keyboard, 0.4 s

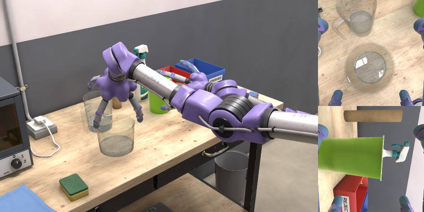R 54 660 1546, -74 15 65, 39 -70 60, 195, tips 0 -110 179, 110 0 179, 0 109 179, -109 0 179. L -169 611 1273, -16 82 56, 53 -41 74, 195, tips 0 110 179, 110 0 179, 0 -110 179, -110 0 179. Camera 1709, -1 44 90, 100 1 0

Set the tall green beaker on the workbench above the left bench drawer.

R> a17 f13 w17 L> a5 f32 w4 q3
